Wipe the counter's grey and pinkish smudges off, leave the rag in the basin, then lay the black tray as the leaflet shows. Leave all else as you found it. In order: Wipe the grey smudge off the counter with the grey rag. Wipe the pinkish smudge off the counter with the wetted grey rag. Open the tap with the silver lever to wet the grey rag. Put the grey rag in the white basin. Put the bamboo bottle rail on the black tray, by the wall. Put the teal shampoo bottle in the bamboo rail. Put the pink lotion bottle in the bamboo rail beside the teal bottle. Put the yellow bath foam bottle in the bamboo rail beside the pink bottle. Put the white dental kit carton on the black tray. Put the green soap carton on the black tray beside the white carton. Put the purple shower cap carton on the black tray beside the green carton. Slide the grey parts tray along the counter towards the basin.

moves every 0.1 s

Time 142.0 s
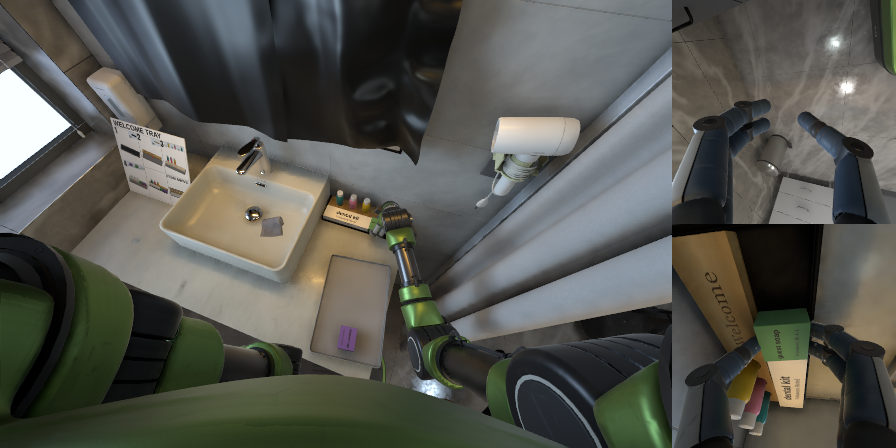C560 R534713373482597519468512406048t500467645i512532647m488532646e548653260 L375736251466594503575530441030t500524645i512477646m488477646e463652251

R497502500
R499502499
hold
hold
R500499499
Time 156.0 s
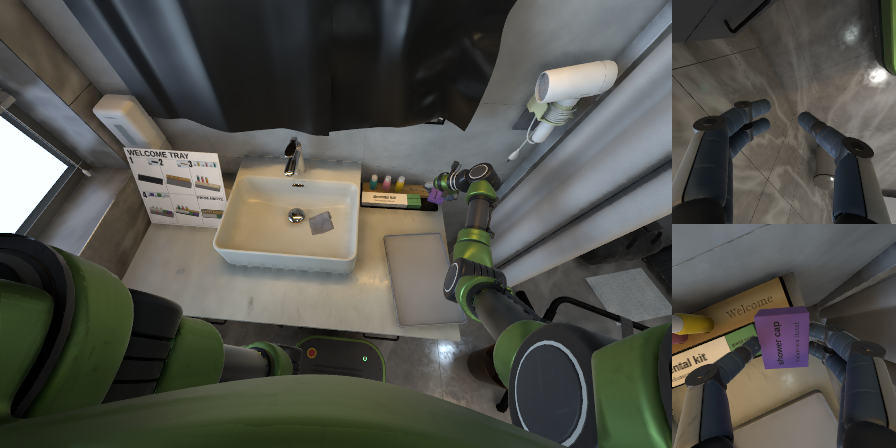C560 R592696398511593535592503462047t500468645i512532646m488532646e570638292 L375736251466594503575530441030t500524645i512477646m488477646e462652251

R497498504499529513500
R498499503498529513500
R498499503498529512500
R498500502498529511500
R498501502497530511500
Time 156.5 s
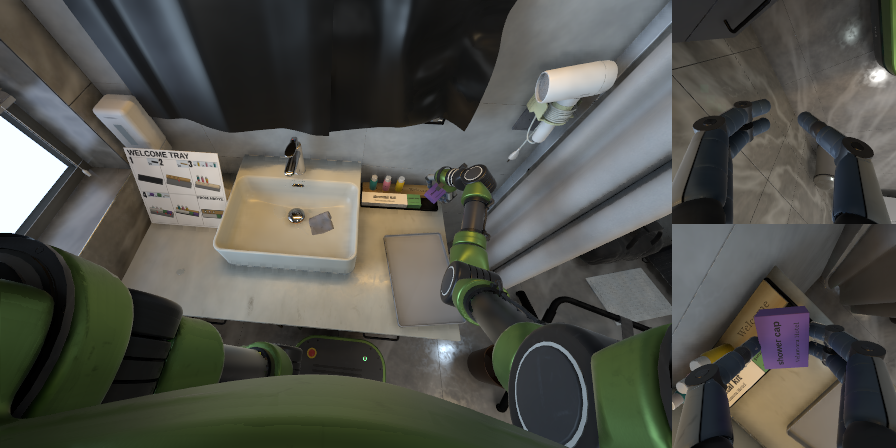C560 R591696400507596528565517426047t500468645i512532646m488532646e568640291 L375736251466594503575530441030t500524645i512477646m488477646e462652251

R498502501497530510500
R498502501496530510500
R498503500496530509500
R499504500496530509500
R499506500495529508500
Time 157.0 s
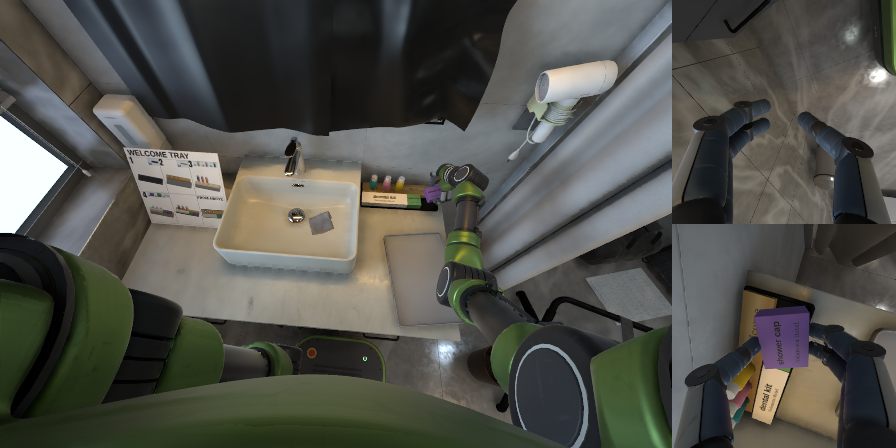C560 R590698400503598519522518404047t500468645i512532646m488532646e566640291 L375736251466594503575530441030t500524645i512477646m488477646e462652251

R499506500495527507500
R499507500496523505500
R500511499497516503500
R499516499498510502500
R500513499
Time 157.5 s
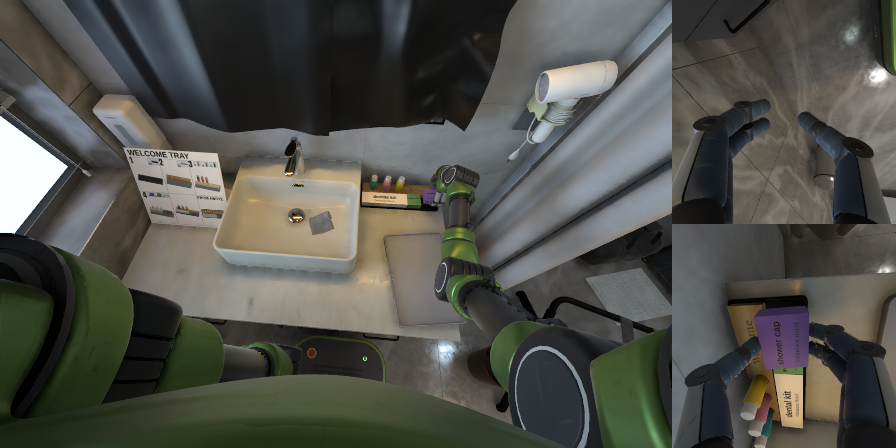C560 R590703400501599513494513401047t500468645i512532646m488532646e565639293 L375736251466594503575530441030t500524645i512477646m488477646e462652251

hold
hold
Rt500511498i500490498
hold
hold
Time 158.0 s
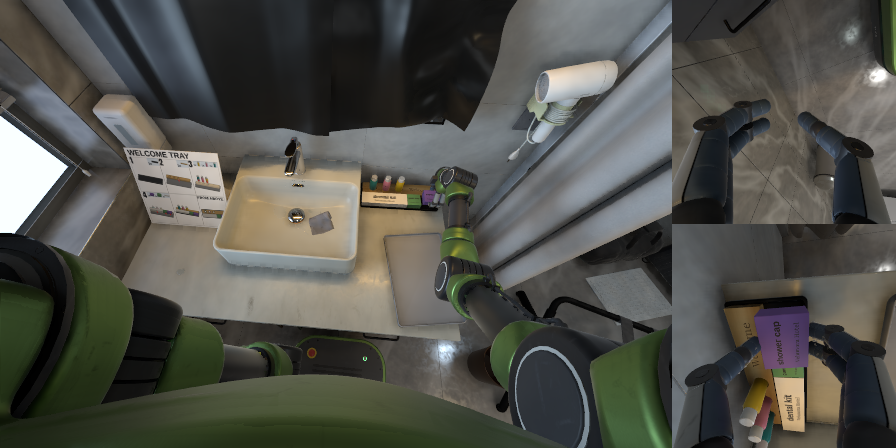C560 R590704400501599513493513401047t500468645i512532646m488532646e565638294 L375736251466594503575530441030t500524645i512477646m488477646e462652251

hold
hold
hold
R499498498
hold
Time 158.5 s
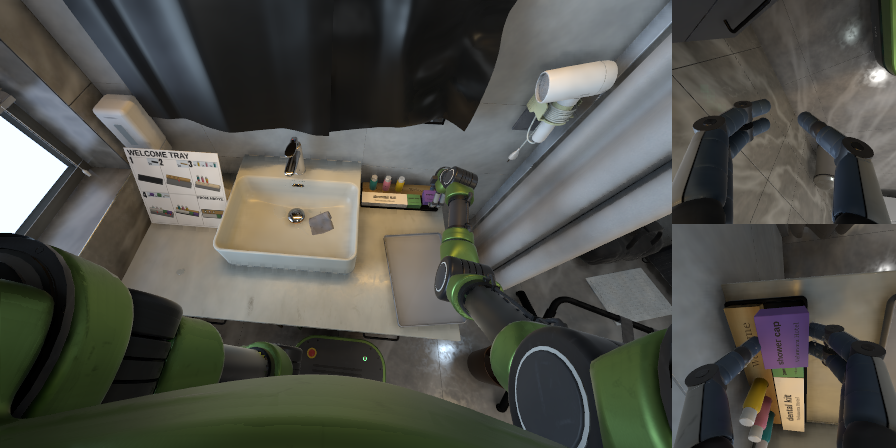C560 R590704400501599513493513401047t500468645i512532646m488532646e565638294 L375736251466594503575530441030t500524645i512477646m488477646e462652251

hold
R500499499
hold
R500500500
R501501501
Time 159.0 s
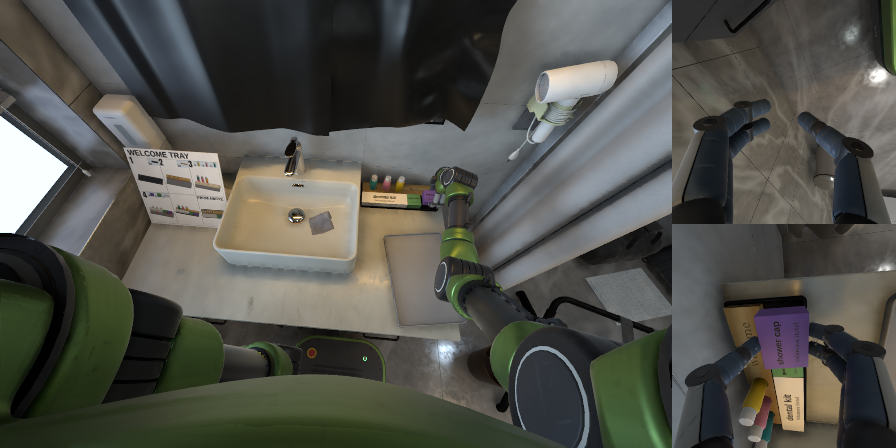C560 R590704400501599513493513401047t500468645i512532646m488532646e565638293 L375736251466594503575530441030t500524645i512477646m488477646e462652251

R501503502
R501504503
R501505502
R500504501
R500505499
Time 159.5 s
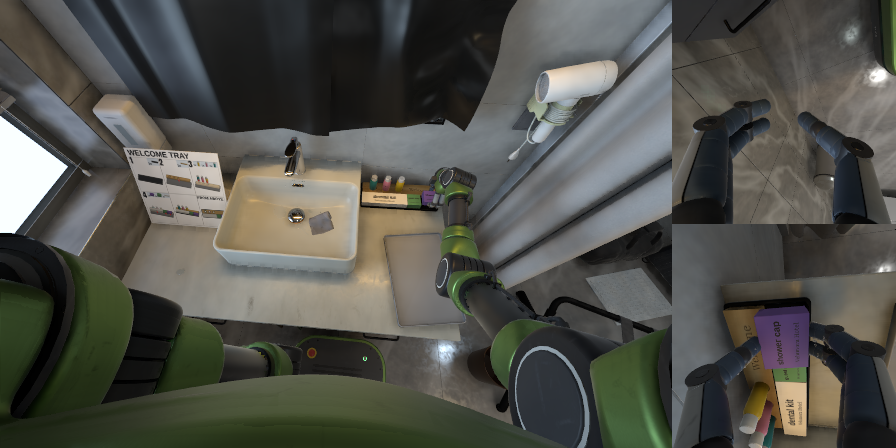C560 R591706401501599512493512401047t500468645i512532646m488532646e565637295 L375736251466594503575530441030t500524645i512477646m488477646e462652251

R500504499
R500505499
R500505499
R499505499
R499505499
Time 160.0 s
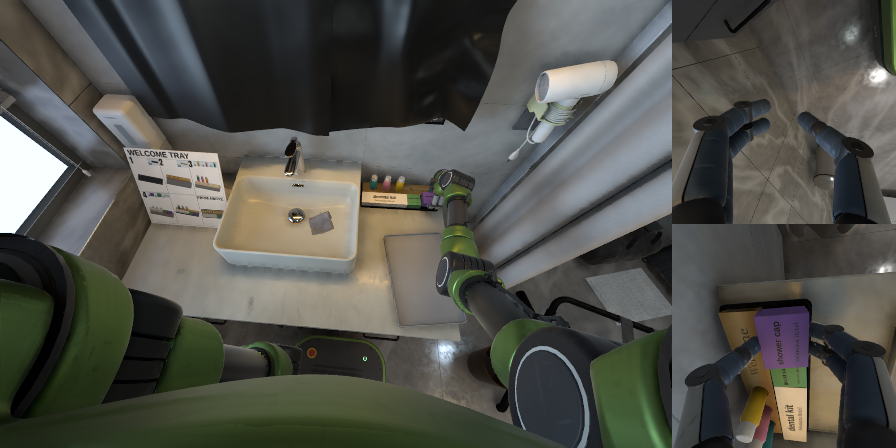C560 R591709401501599513493513401047t500468645i512532646m488532646e566637296 L375736251466594503575530441030t500524645i512477646m488477646e462652251

R499505499
R500506499
R500505499
R500505499
R500505499
